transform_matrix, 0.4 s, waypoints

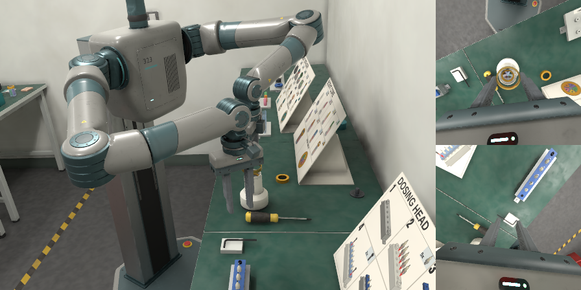R 562 -206 168, 0 0 -100, -55 -84 0, 44. L 454 22 147, 0 0 -100, -28 96 0, 66. Base. Camera 1086 -921 780, -57 70 -44, 80 60 -9
right matrix: 0.835 -0.550 0.002 0.562 -0.550 -0.835 0.003 -0.206 0.000 -0.004 -1.000 0.168; gripper: 0.044
left matrix: -0.959 -0.285 -0.001 0.454 -0.285 0.959 -0.003 0.022 0.002 -0.002 -1.000 0.147; gripper: 0.066
base: 0.000 0.000 0.000

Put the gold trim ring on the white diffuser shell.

right matrix: 0.835 -0.550 0.003 0.562 -0.550 -0.835 0.004 -0.206 0.001 -0.005 -1.000 0.168
left matrix: -0.956 -0.293 0.005 0.455 -0.293 0.956 -0.001 0.017 -0.004 -0.003 -1.000 0.101; gripper: 0.056
